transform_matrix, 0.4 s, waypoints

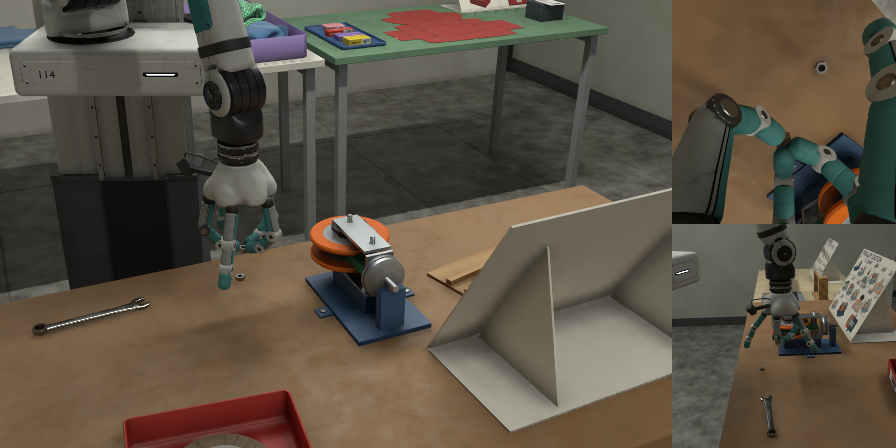R 369 274 86, 0 0 -100, -12 99 0, 9, tips 0 -13 132, 93 -30 143, 7 10 132, -8 10 132, -97 -31 142. Camera 1439 381 664, -89 3 -45, 3 100 1
matrix: -0.993 -0.120 -0.001 0.369 -0.120 0.993 0.001 0.274 0.001 0.002 -1.000 0.086; gripper: 0.009; thumb: 0.000 -0.013 0.132; index: 0.093 -0.030 0.143; middle: 0.007 0.010 0.132; ring: -0.008 0.010 0.132; little: -0.097 -0.031 0.142

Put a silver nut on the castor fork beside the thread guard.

matrix: -0.992 -0.129 -0.003 0.367 -0.129 0.992 0.000 0.279 0.003 0.001 -1.000 0.143; gripper: 0.000; thumb: 0.000 -0.011 0.130; middle: 0.006 0.009 0.130; ring: -0.007 0.009 0.130; little: -0.101 -0.033 0.139
